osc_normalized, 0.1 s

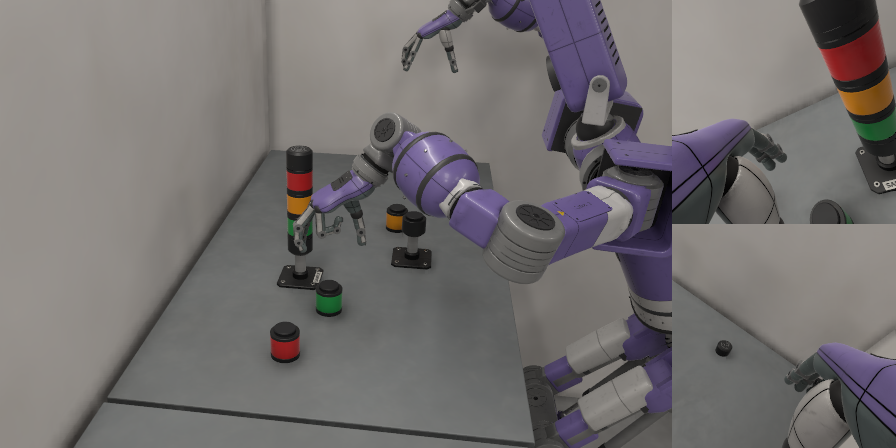R 439 -385 321, 0 0 -100, 100 0 0, 96, tips 15 -12 123, 21 106 124, 4 106 125, -13 107 122. L 586 255 148, 0 0 -100, -95 -31 0, 92, tips 15 6 124, 24 -101 125, 6 -101 125, -10 -41 66. Base. Camera 426 1366 718, 12 -89 -43, -99 -14 1

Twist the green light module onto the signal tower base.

[0.000, 0.000, 0.000, 0.000, 0.000, 0.000, -1.00, 0.000, 0.000, 0.000, 0.000, 0.000, 0.000, 0.000, 0.000, 0.000, 0.000, 0.000, 0.000, 0.008, 0.000, -0.059, 0.007, 0.002, 0.017, -0.91, 0.000, 0.000, 0.000, 0.000, 0.000, 0.000, 0.000, 0.000, 0.000, 0.000, 0.000, 0.000, 0.000, 0.000, 0.000]
